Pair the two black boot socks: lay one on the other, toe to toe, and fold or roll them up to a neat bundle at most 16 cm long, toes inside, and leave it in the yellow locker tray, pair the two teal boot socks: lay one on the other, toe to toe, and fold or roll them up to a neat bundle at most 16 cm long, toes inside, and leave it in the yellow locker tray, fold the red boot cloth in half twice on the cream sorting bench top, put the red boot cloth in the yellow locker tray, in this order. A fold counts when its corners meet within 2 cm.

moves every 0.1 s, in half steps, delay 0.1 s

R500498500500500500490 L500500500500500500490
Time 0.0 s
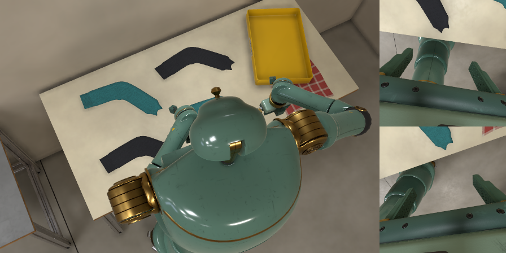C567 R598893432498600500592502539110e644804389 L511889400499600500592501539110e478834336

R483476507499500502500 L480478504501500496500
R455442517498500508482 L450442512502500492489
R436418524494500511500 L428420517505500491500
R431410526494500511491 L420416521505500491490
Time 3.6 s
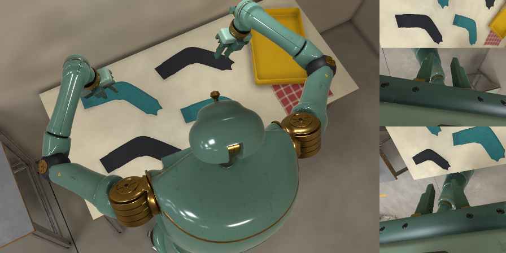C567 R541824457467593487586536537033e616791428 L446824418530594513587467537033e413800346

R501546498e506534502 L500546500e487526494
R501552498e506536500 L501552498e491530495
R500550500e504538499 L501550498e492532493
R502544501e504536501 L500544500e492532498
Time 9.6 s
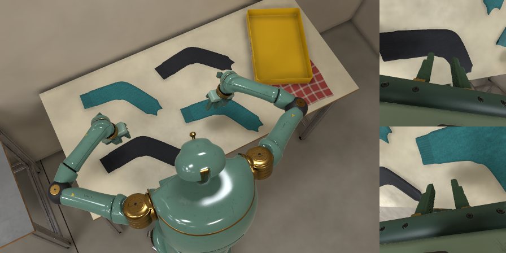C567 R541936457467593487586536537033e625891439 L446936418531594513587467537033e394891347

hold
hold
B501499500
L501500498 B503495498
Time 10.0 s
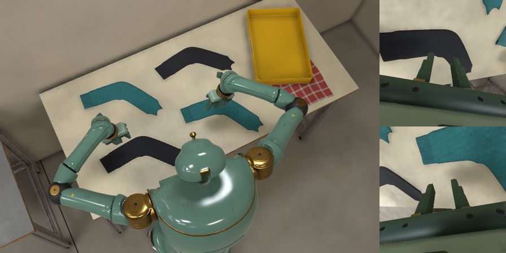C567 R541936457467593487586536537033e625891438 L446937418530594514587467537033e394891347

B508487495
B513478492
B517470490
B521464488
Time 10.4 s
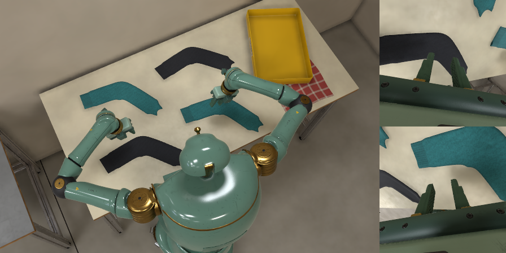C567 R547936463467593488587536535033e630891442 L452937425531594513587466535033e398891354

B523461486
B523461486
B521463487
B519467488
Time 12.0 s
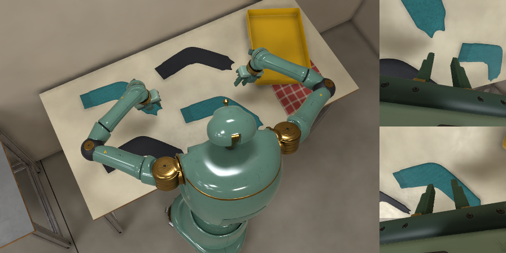C567 R574937490468594493591533525033e656891462 L478937460527595515590469531033e421891391

R482518578509528486500 L511514604517482524500
R483514574509530486500 L512514602519482525500
R483514572509530484500 L512514602519482527500
R483514574507530483500 L511514604519480527500
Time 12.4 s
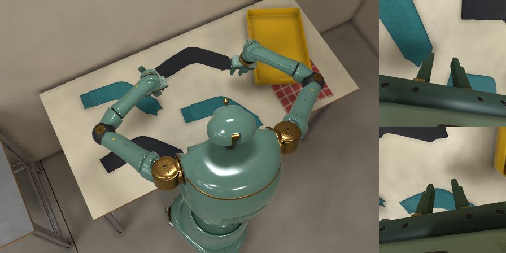C567 R570940506478597504597522507033e645892469 L480941482507596528590481539033e430893407

R480514576507530483500 L512512602517480526500
R480514576507530483500 L512510602517478526500
R480514576505530485500 L514510603517478526500
R482514576505530485500 L514512603517478526500
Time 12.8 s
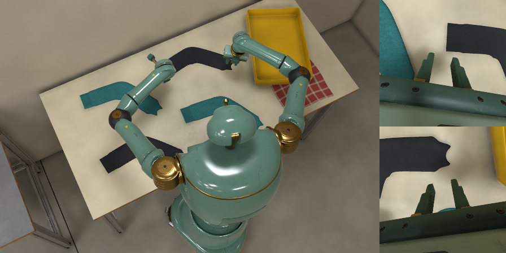C567 R566944522492599511599510486033e631891475 L482944504485591538586493551033e445894423

R483514572505530485500 L512514596515480526500
R490508545504518489500 L508508561510488516500
L504500522506496506500
R500496500503502499500
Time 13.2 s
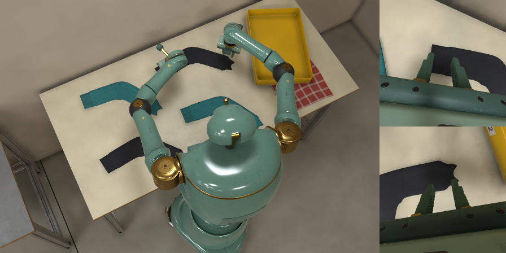C567 R564946534503599512596501471033e614890478 L484947520468585541580501560033e464895435

L501498498502500501500
hold
hold
L501498498
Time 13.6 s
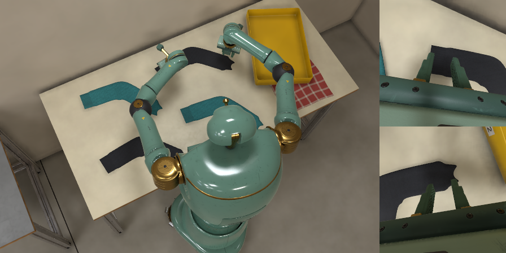C567 R564946534503599513595501470033e614890478 L484947520468585542580500560033e465895435

hold
R503498499 L501496498
R504498499 L503496497
R503496499
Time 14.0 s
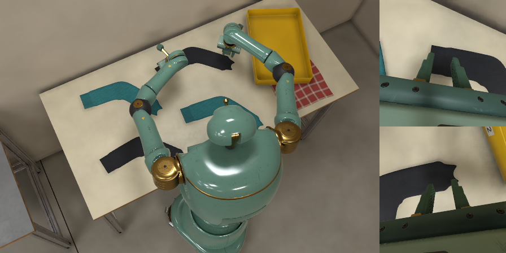C567 R564946534503599513595501470033e614890478 L484946520468585542580500560033e464895435

hold
hold
hold
R497538497 L497536501
R495576494 L494572500
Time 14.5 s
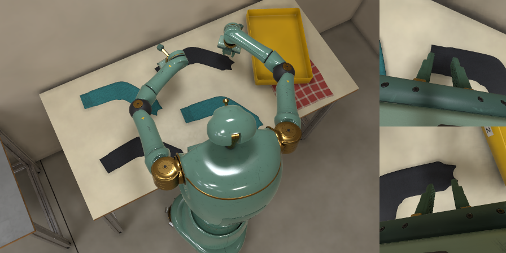C567 R564946534503599513595501470033e614890478 L485946520468585542580500560033e464895435

R495590494500502500500 L492586500500502500500
R495576496 L492574500
R497554495 L496552499
R499534496 L501532498
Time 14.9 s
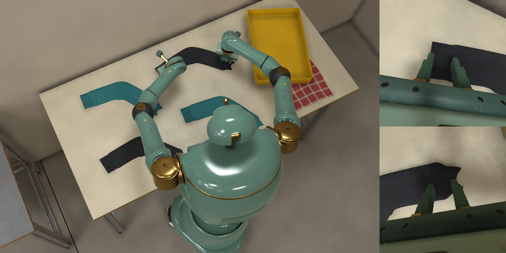C567 R563962533503599513595501469033e611898477 L483962520468585542580500560033e467902433

R501516498 L503514499
R500504500500500500490 L501504498500502500490
R497502501 L504504501
R493502502500500500490 L507504504500500500490
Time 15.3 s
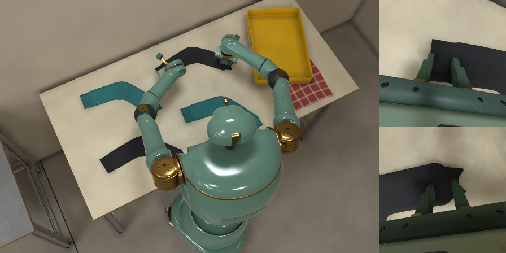C567 R563966533503599513595501469025e610900476 L483966520468585543581500559026e468904433

R491502503 L511504506500498500490
R489502503500500500493 L511504506500500500492
R489502503 L511504506
R491502501500500500497 L507504504500500500497
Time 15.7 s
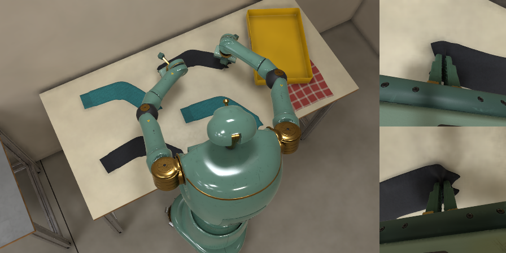C567 R561966533503599513595502469006e608900476 L485966521468584543580501559006e471904434

R493502502 L505504504
R496502501500500500504 L504504501498500499504
L502504501
R500502500500500500495 L500504500501500498495
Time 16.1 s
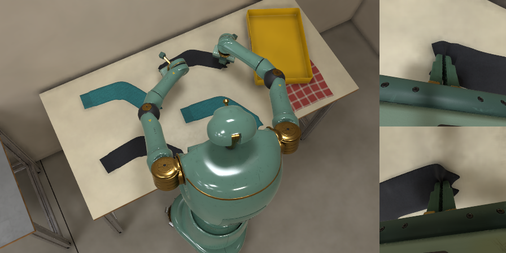C567 R560966534503599513595501469003e606900476 L486966522467584543580501559005e473904435

hold
hold
hold
R501496498 L500498500
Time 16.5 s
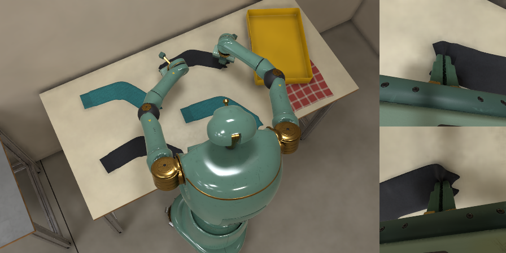C567 R560966534503599513595501469003e606900476 L486966522468584543580500559003e472904434

R499464496 L499466496e484478503
R496428492 L497430491
R491404481 L490406480
R487402469 L484402470
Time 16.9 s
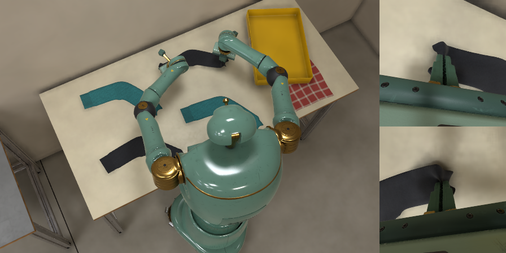C567 R559957533503599513595502469003e609897477 L486957521468584543581500559003e468900434

R485402462 L480400462
R484408459 L481406460e448454486
R488440471 L488440473
L495476488
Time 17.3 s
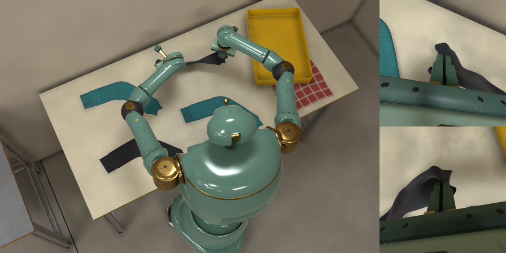C567 R556937525503599514595502469003e613887479 L482938513468584544581499559003e457892431

hold
hold
L501498498
hold
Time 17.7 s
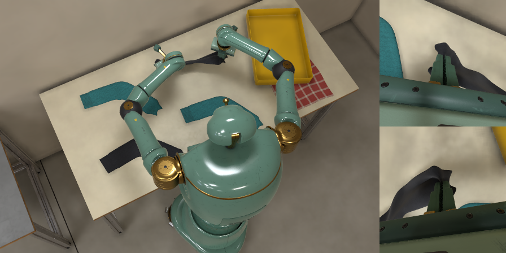C567 R556937525503599513595501469003e613886479 L482937513468585543580500559003e455890431

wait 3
R501498498
hold
B499501501
B497507505
B494515511
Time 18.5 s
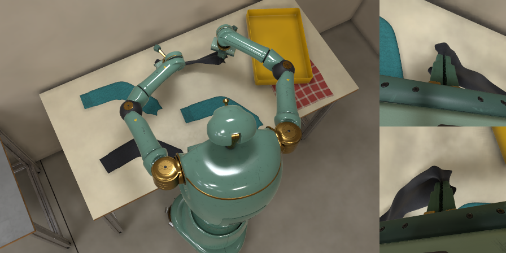C567 R555937525503599513595501469003e613886479 L481937513468585543580500560003e455890431

L497498497500500500500 B490523516
B486530522
B483537527
B480542530
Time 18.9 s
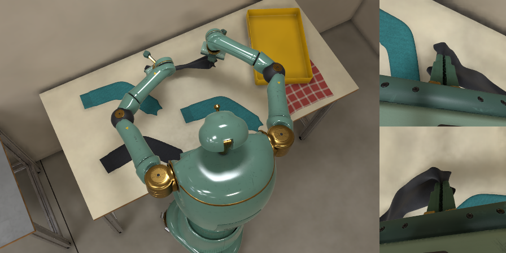C567 R541937518502599513596501474003e600886475 L468937503466585541578501563003e445890420

B478546533
B477550536
B476552538
B475552538
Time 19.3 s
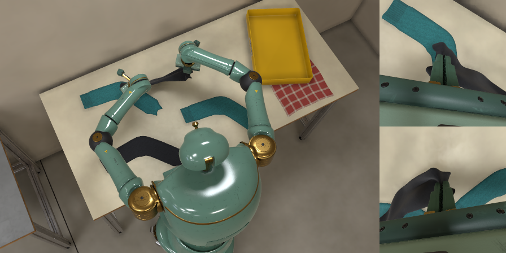C567 R511937501501599513599501483003e574886464 L439937479462584538571500570003e425890394

B475551537
B477549536
B479546533
B481541530
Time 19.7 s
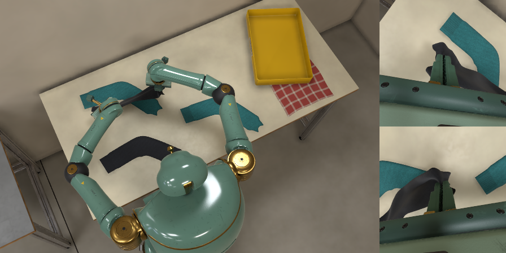C567 R479937478500599513600501494003e546886448 L410937448458584534563500578003e406890362

B483536526
B486529521
B490522516
B494514510
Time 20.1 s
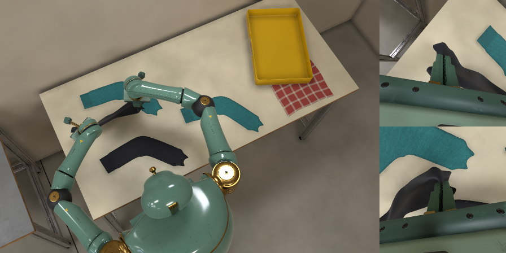C567 R458936459499599513600501502003e527886435 L392937424456585530557500582003e394890339

hold
hold
hold
hold
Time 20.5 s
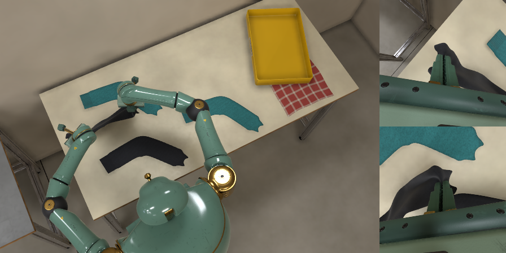C567 R453937455498599513600501503003e523886432 L388937419455585529555500583003e391890333

hold
hold
hold
R539504470492510500500 L530506493493508489500
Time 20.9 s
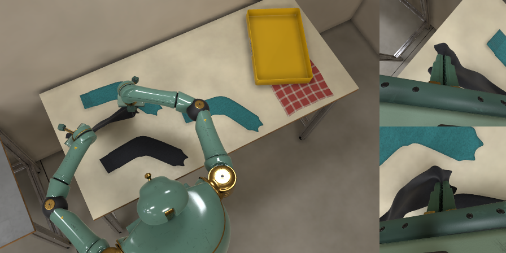C567 R453937455498599513600501503003e523886432 L388937419455585529555500583003e391890333

R575510442483518501500 L559512487485518481500
R593514431479522502500 L572514483482522478500
R591514430479522500500 L572514483480522477500
R587516429479522500500 L571516482478520476500
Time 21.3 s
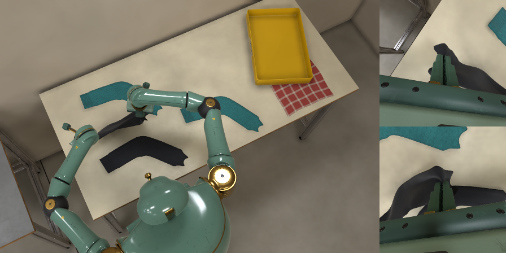C567 R465938446498600505600503493003e537886435 L398939417468591526564501577003e392891334

R589516430477522501500 L571516482478520476500
R593516431476522503500 L572516483477522478500
R594516429478524504500 L572516485477522480500
R592514428480524504500 L570516484474522481500
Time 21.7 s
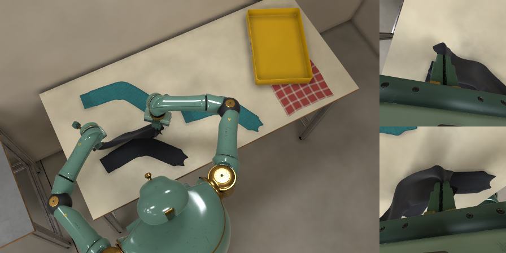C567 R484942431495599491597502477003e557887434 L413942413487598514575501566003e395892337

R586512435480522504500 L566514485476520484500
R555508459486514504500 L543508490487512489500
R522502484
L501500498
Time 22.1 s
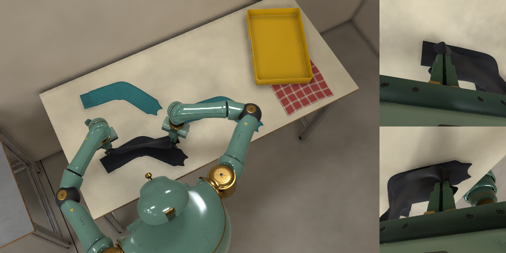C567 R500944419489597480593502463003e576887428 L426945411498600500583501555003e401893343

hold
L501498498500502500500
hold
hold
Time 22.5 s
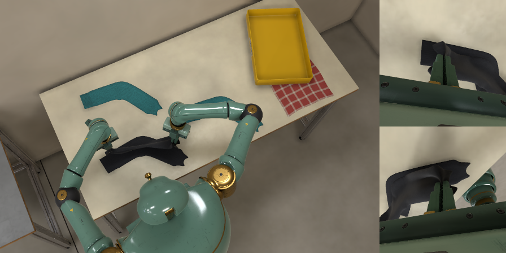C567 R500944419490597479593502463003e577887428 L426945410499600500584501555003e401893342

hold
R501500498
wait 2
R507532479 L506532481
R511564457 L510566463
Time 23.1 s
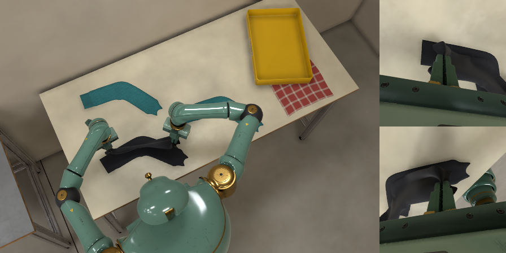C567 R500944419490597479593502463003e577887428 L426945410499600500584501555003e401893342

R511572451500502500500 L511576457500502500500
R509566459 L510566463
R508560469 L508560469
R506552475500500500519 L502552473500500500519
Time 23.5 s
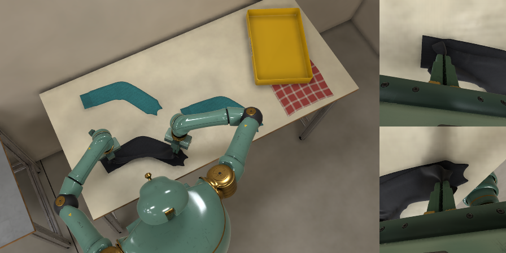C567 R502958410490597479592501462003e578893427 L428959403499600500584501554003e398902337

R510530482 L494530479
R517510486500500500522 L484510484500500500524
R524500491 L481500486
R521494492 L483494488
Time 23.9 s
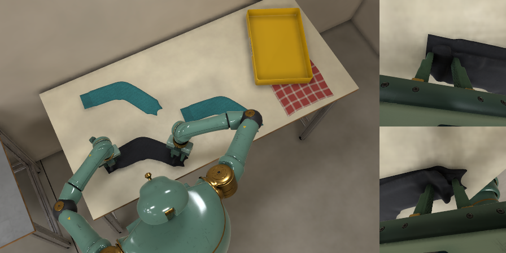C567 R504966406490597479592501462044e579895426 L426967398499600500584501554044e396906333

R514464494 L488464492
R505432497 L495430496
R500414500 L498412499
R501416498500500500500 L500416500
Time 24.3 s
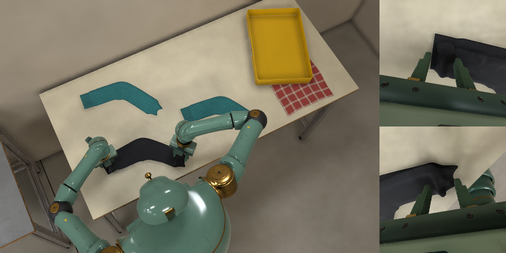C567 R507959405490597479592502462044e582892424 L424959397499600501584501554044e393901331

R501446498 L500448500
L501480498
hold
hold
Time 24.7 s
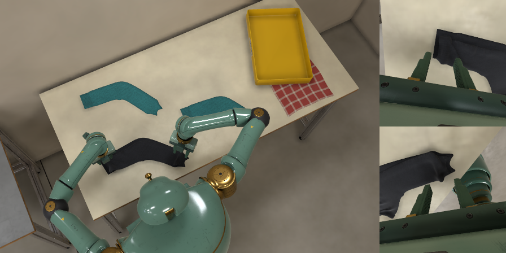C567 R507947405490597479592502462044e583887425 L424948397499600500584501554044e391894332

hold
hold
L500500500
R498500499
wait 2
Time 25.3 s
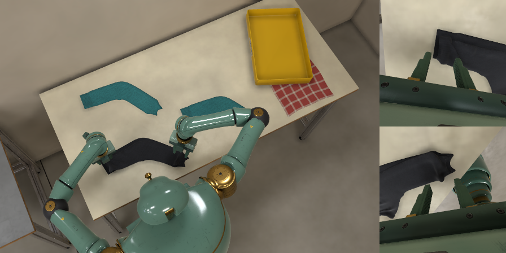C567 R507947405490597479592502462044e583887425 L424948397499600500584501554044e391894332

R501498498
hold
R498518499501500503505 L486494479500498500503
R494554498503502505500 L459486443
R490576497503502505500 L440480416500498500494e442492417
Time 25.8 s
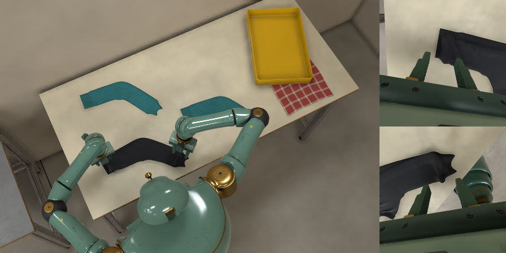C567 R507950405489597480592503462049e583888425 L422947394499600500584501554047e390894331

R490574497503502505500 L435478406498496499500e443492407
R494560498503500505500 L438478405498496499500
R498542499 L440478405498496499500
R500522500501500503503 L437476407498496499497
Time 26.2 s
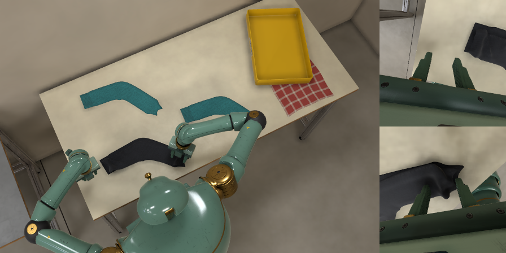C567 R505965404486597481592506461049e582895424 L408943375499600501583501556041e378892312

L437478407498496499507
R497506501500500500483 L437480407
R491506503 L436480409497496501500
R486504506500502500490 L436478409
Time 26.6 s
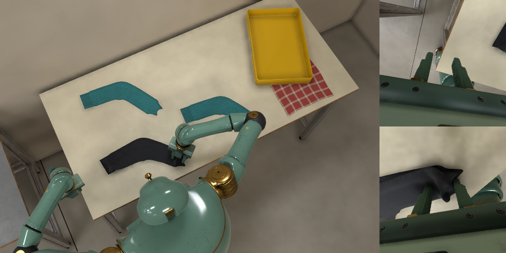C567 R504966405485597481592507461035e581896424 L395939355499600501581500558038e372888290

R484504505500502500490 L438480409498496499500
R484504505500500500490 L438480409498496499496
R484504505500500500490 L437476407498496499500
R487506507500500500490 L437474407
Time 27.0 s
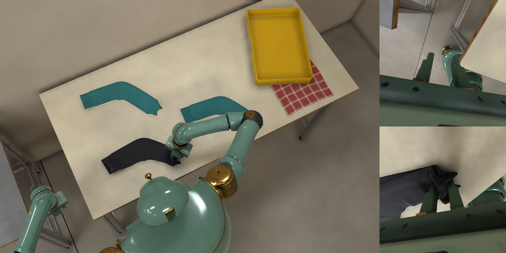C567 R501966406485597481592507461015e579897425 L382934336499600500579501561034e373884267

R495506503500500500493 L437476407500496500500
R487488502503496499494 L452482426
R468458502503486497500 L478490464
R445434502506478495500 L494496492497500501503
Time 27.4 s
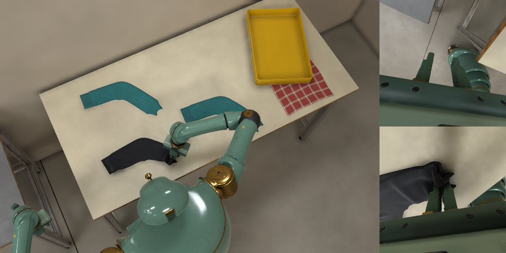C567 R498964406485597482593507463007e576897426 L371930319499600501578500562034e379880249

R433430500508474496500
R425438497508472496500 L500500500500500500496
R420450500510468495500
R413466502512466495500
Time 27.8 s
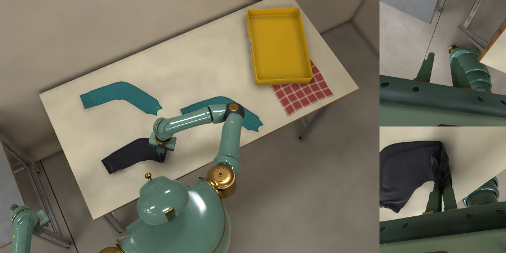C567 R483950407492598485598506482007e560894432 L370930319499600500578501562033e379879248

R410480501511464497500
R410496499511464499500
R413512498511464499500
R415528498511466499500
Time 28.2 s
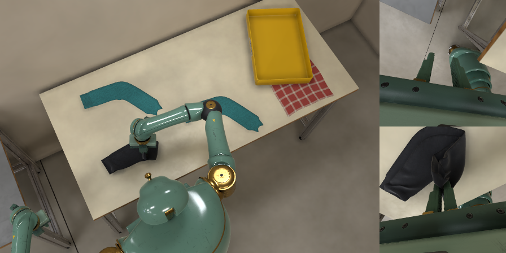C567 R464948407497600491600503508006e536891434 L370930319499600500578501562033e379879248

R418544499512468502500
R427560500511470504500
R435572500510474503500
R454560500508482502509
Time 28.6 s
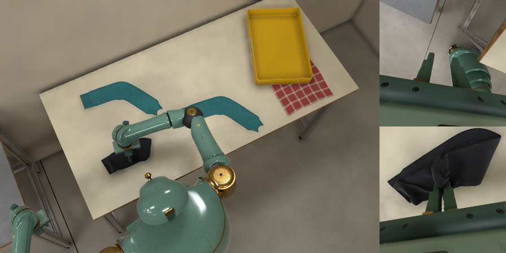C567 R448958407499600498595502531006e518897428 L370930319499600500578501562033e379879248

R479530500
R496508501501498503500
hold
R502502501499500502515
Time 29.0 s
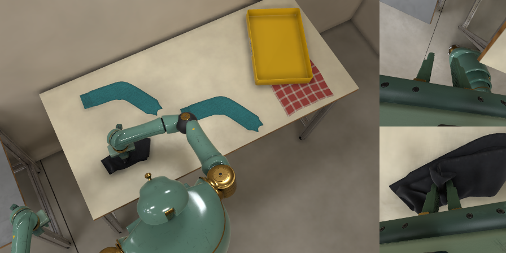C567 R443963407499600500593501537015e512902424 L370930319499600500578501562033e379879248

hold
hold
hold
R496482499
R487452494500498500500
